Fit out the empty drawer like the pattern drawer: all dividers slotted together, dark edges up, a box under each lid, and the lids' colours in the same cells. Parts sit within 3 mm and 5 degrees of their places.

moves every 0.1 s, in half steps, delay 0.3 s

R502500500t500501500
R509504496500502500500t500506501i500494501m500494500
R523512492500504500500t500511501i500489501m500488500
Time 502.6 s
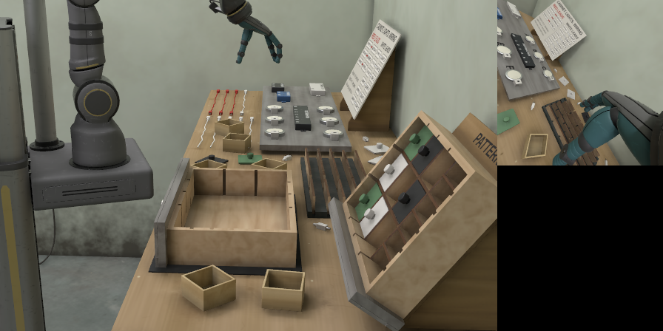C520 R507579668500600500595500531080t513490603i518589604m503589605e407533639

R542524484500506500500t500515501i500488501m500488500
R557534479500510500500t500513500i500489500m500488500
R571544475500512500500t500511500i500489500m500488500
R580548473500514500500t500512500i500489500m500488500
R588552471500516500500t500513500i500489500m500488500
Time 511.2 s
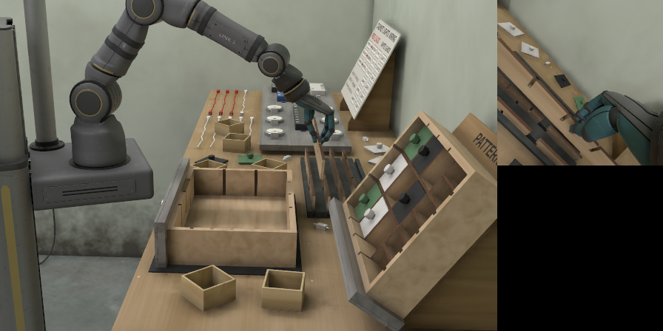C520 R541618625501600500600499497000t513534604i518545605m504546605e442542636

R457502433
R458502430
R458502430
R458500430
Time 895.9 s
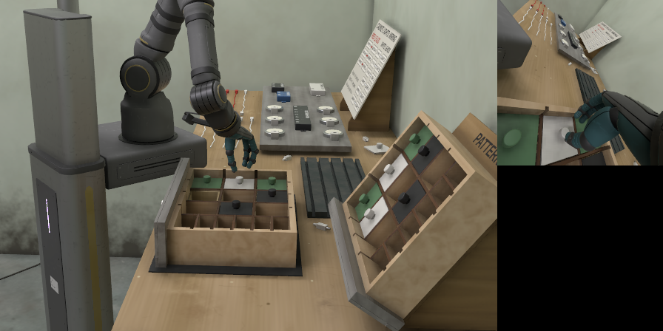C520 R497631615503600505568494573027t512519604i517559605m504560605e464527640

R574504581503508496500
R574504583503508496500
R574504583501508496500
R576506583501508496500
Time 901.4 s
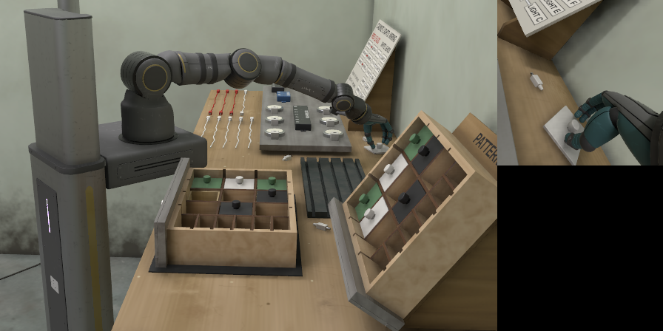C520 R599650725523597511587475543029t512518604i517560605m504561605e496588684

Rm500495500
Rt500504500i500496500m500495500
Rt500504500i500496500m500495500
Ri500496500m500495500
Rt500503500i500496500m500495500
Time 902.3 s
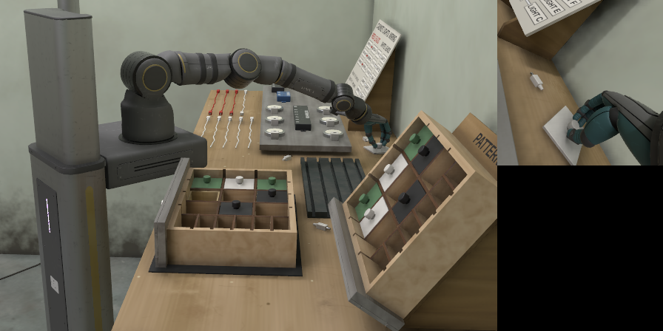C520 R599650725523597511587475543013t513526605i517553605m504550606e496588683

Rt501515495
Rt501513496m500497498
Rt501513496i499491497m500496498
R500498500
R500492500t501514496i499490497
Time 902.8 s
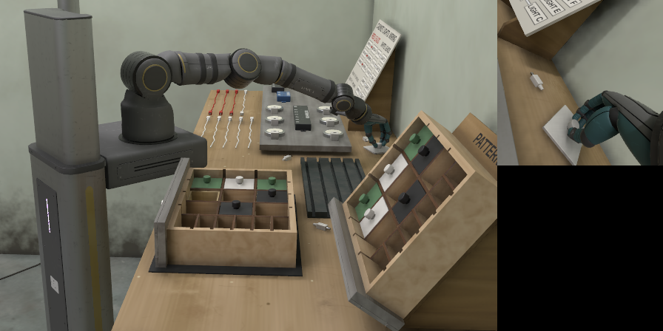C520 R599650725523597511587475543010t513528604i518552605m504549605e496588683

R498486500
R498476500t502514495
R498472500t502515495i499489496
R500478500m500495499
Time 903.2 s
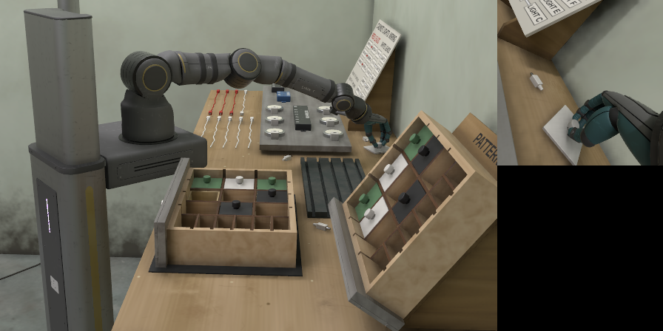C520 R599650725523597511587475543010t512528604i518552605m503549604e496588684

hold
Rt502516494
Ri499488496
Rm501496498
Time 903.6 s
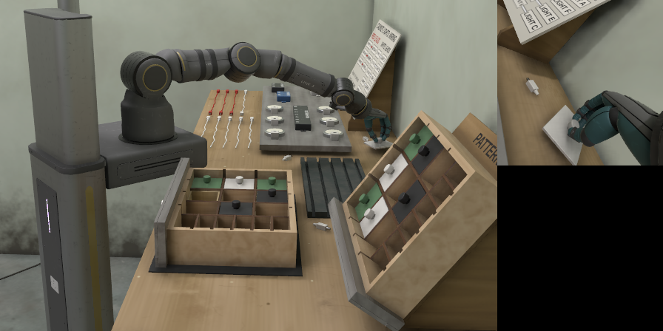C520 R599646725523597511587475543010t512528604i518552605m503549605e496584684

R500496498t502517493i500488495
R500484498i500487495m501495497
R500466500500498500500t502517493
R500446500500494500500t502518493
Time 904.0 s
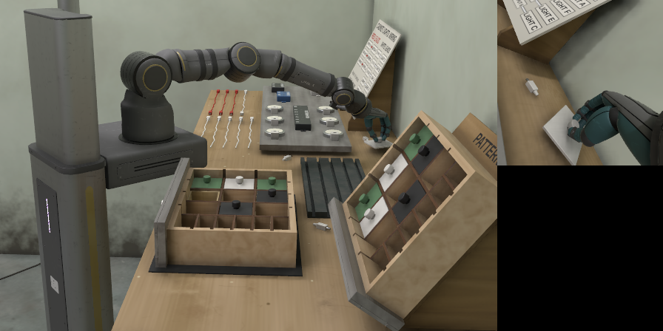C520 R599646725523597511587475543009t513528604i517552605m503549605e496584684

R498430500500492500500
R497416495500492502500
R492412489500490502500e488438500
R476426470500486502500
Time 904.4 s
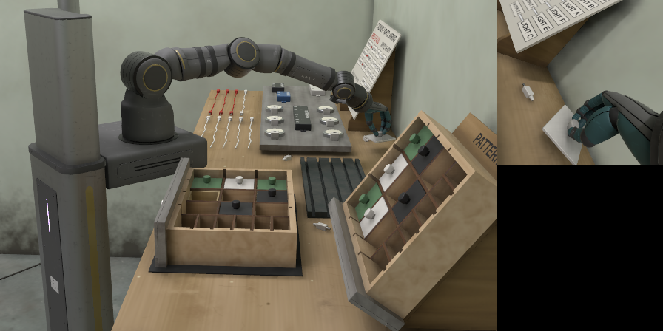C520 R599640725523597511586475544009t513528604i518552605m504548605e495580685

R458450449500484500500
R441474436500482500500
R430490430498482502500
R428498430498480502500
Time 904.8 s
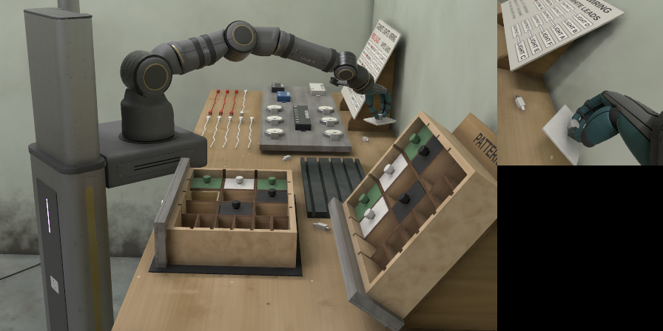C520 R597626722521597512583476550009t512528604i518552605m504548605e494570684

R429502428498480502500
R431502426500482502500
R431502426499482504500e472452457
R433500426499482504500
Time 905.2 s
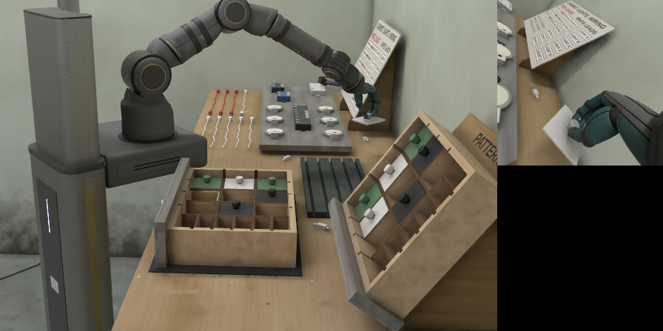C520 R586624711520597514577476559009t512528604i518552605m504548605e489552676

R433500426500482502500
R433500426500482502500
R433502424500482502500
R433502424499480504500
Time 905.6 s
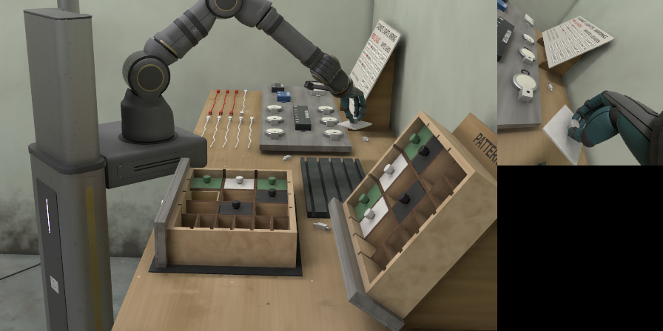C520 R574624698518597516571476567009t513528604i518552605m504548605e485543668

R433502424499482504500
R433502424499482504500
R433502426500482502500
R433500426500482502500
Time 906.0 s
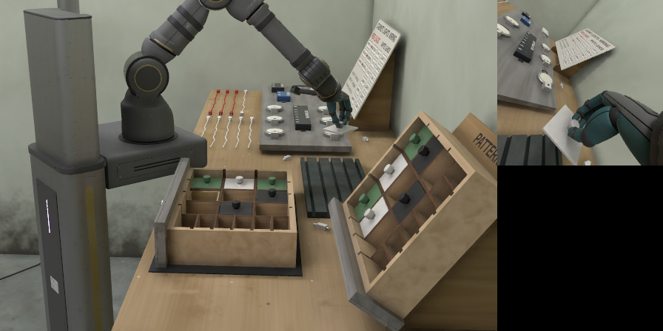C520 R563624686516597517563477574009t513528604i518552605m504548605e481537661

R433500424500482502500
R433500424499482504500
R433502424499480504500
R433502424498480502500
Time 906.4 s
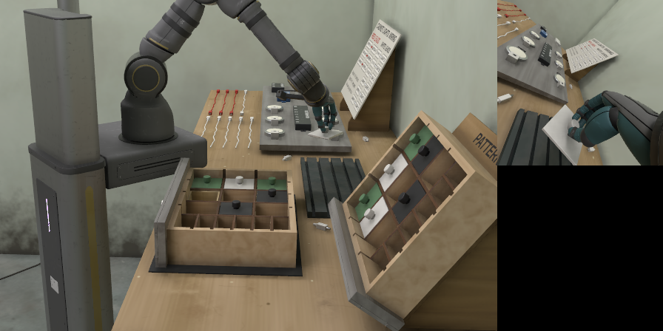C520 R551624673513597519555477580009t513528604i518552605m504548605e477533656

R431502424498482502500t503518494i499486495m500496499
R431502424500482502500
R433500426499482504500
R433500426499482504500
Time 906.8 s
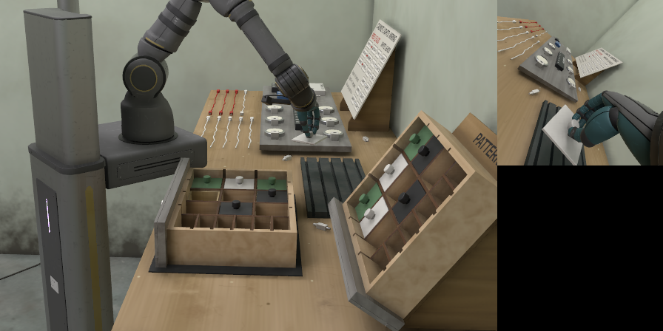C520 R539624661511597519546478586009t513528604i518552605m504548605e474531651

R433500426499482504500
R433500426499482504500
R433502426499482504500
R433502426497482504500
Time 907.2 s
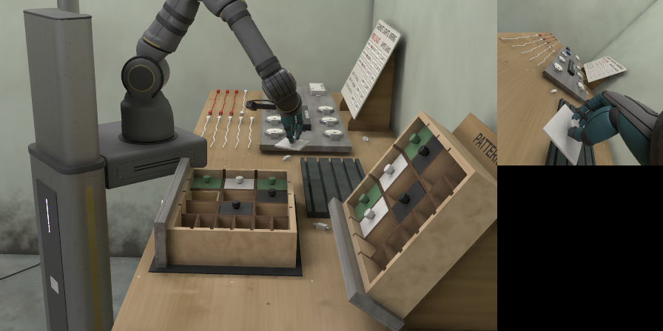C520 R528624648508598520537478590009t513528604i519551605m503548605e472530647

R433502424498482502500e507508479
R433500424498480502500
R433500424500480502500
R431500426499482504500
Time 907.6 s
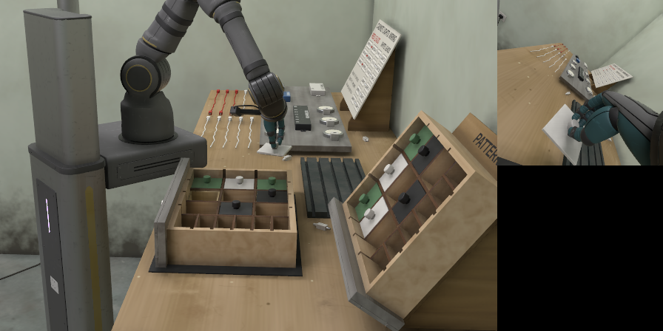C520 R516624636505598521527479594009t513528604i519551605m503548605e471530643

R431500426499482504500
R431500428500482502500
R433502428500482502500
R433502428500482502500
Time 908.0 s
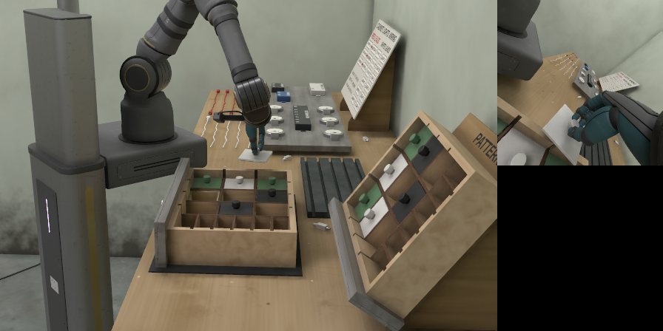C520 R504624623503598521517479596009t513529604i519551605m503548605e472532639

R433500428498482502500
R433500428498482502500e489514456
R434500431498482502500e478512450
R440504434500482502500e474512447
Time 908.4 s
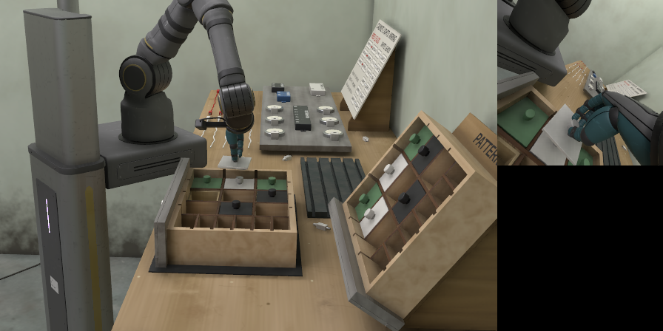C520 R492625611500598521507479598009t513529604i519551605m503548605e473534633

R448510443500484502500e472512449
R464520460
R479528476498494502500e483514467
R491524491
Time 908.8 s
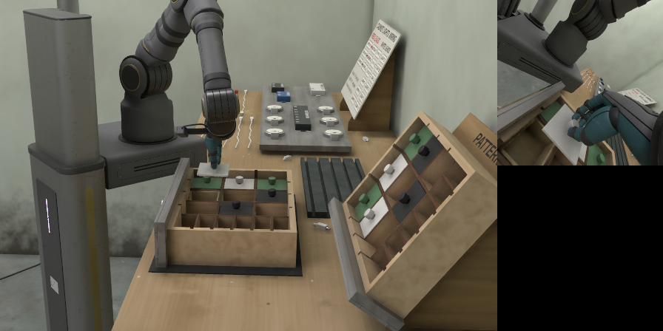C520 R481625599497598520496479598009t513529604i519551605m503548605e470537624

R498518500e488504486
hold
hold
hold
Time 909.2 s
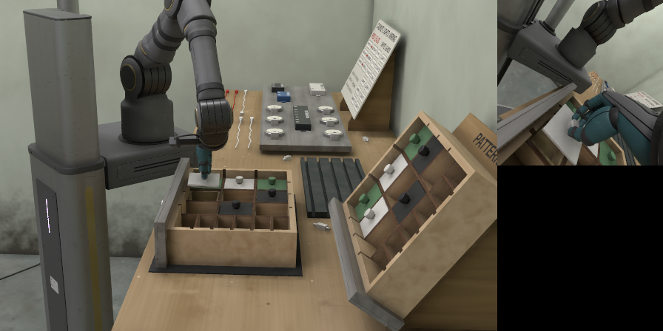C520 R477629594496598520493480598009t513529604i519551605m503548605e467539618

Rt504517493i498485494
hold
hold
hold
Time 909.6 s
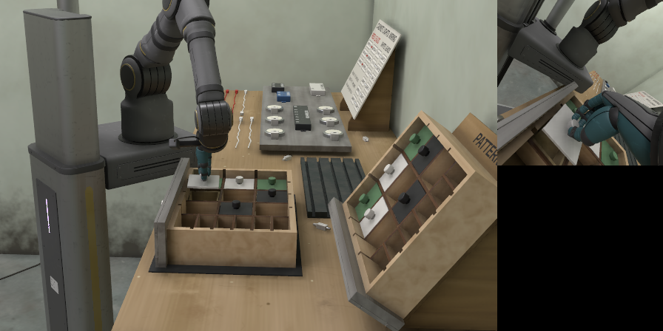C520 R477630594496598520493480598009t513529604i519551605m503548605e467539617

hold
R502498502
hold
hold
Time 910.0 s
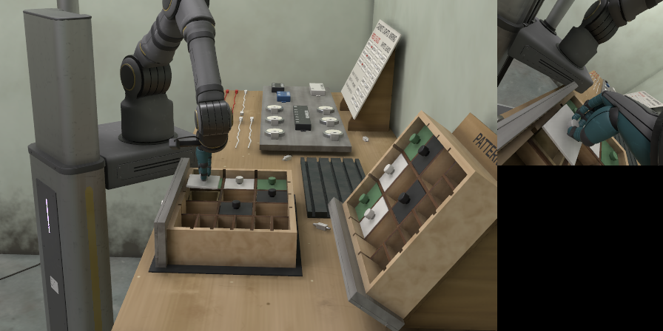C520 R477630594496598520493480598008t514528604i518551605m503548605e467539617

R504500503498500498500
R504500503497498493500
R504502503495498493500e486490500
R502504502
R502506502
R502508502t502517493
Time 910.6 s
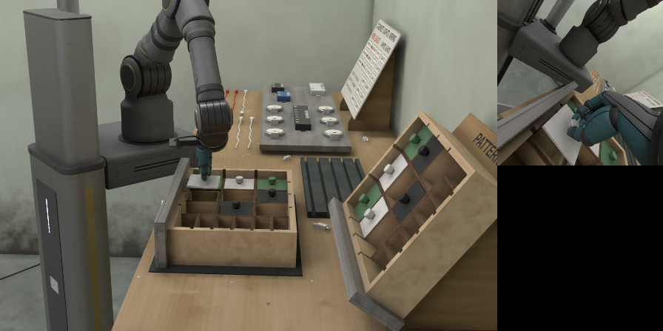C520 R477630594497598519492481598008t514528604i518551605m503548605e466539618

R502510502
R500512502
R500514502
R500514502
